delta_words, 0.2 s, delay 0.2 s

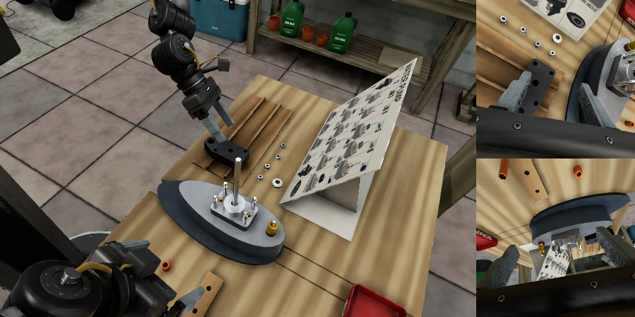R -86 476 158, 35 81 47, -80 0 60, 110. L -6 528 523, 57 76 -33, -24 -23 -94, 68. Base. Camera 1468, 4 77 63, 100 -5 0

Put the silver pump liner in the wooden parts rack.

R right 0 L left 4 up 14 near 15 tipnear 10 ccw 14 tipleft 6 open 1 B500500500
